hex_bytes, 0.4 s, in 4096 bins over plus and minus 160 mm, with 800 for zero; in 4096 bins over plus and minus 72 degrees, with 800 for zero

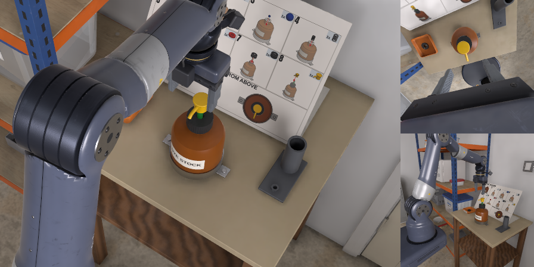R 39 901 657, 1 100 1, 85 -1 -53, 70. Camera 1910, 5 84 54, 100 -6 0

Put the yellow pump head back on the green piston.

6808086D68008008005DB
